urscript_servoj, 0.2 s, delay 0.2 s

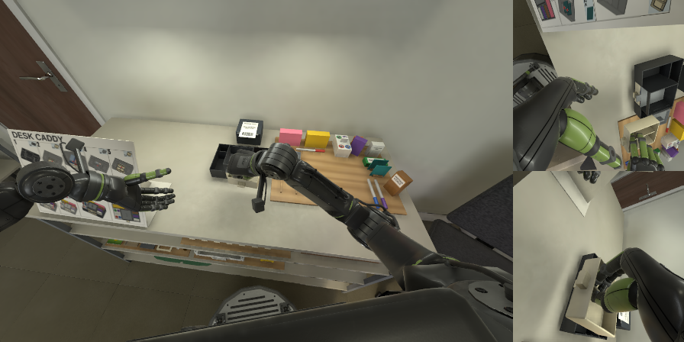R joints 38 21 -46 118 29 -81 -12, 469 -22 151, 41 -14 -90, 43 90 5, 0, tips 14 40 125, 24 52 125, 5 54 125, -10 43 56, -22 42 51. L joints 53 77 -61 122 96 -51 137, 427 192 206, 28 -93 -24, -11 -28 95, 96, tips 15 12 123, 21 -106 124, 4 -106 125, -13 -107 122, -28 -104 102. Torso joints 451. Base. Head -8 50. Camera 99 -9 616, 63 -9 -77, -14 -99 0
servoj([0.6595, 0.3651, -0.8050, 2.0674, 0.4976, -1.4129, -0.2106]) # right
rq_move(255) # right
set_thumb([0.014, 0.040, 0.125]) # right
set_index([0.024, 0.052, 0.125]) # right
set_middle([0.005, 0.054, 0.125]) # right
set_ring([-0.010, 0.043, 0.056]) # right
set_little([-0.022, 0.042, 0.051]) # right
servoj([0.9259, 1.3399, -1.0617, 2.1236, 1.6776, -0.8914, 2.3982]) # left
rq_move(0) # left
set_thumb([0.015, 0.012, 0.123]) # left
set_index([0.021, -0.106, 0.124]) # left
set_middle([0.004, -0.106, 0.125]) # left
set_ring([-0.013, -0.107, 0.122]) # left
set_little([-0.028, -0.104, 0.102]) # left
set_torso([0.451])
set_base([0.000, 0.000, 0.0000])
set_head([-0.1391, 0.8735])

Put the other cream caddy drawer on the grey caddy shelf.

servoj([0.6272, 0.3223, -0.8859, 1.8859, 0.5718, -1.1768, -0.3875]) # right
set_thumb([0.017, 0.062, 0.116]) # right
set_index([0.021, 0.041, 0.121]) # right
set_middle([0.005, 0.045, 0.120]) # right
servoj([0.9269, 1.3383, -1.0619, 2.1248, 1.6748, -0.8925, 2.4018]) # left
set_base([0.000, 0.000, -0.0001])
set_head([-0.1383, 0.8716])
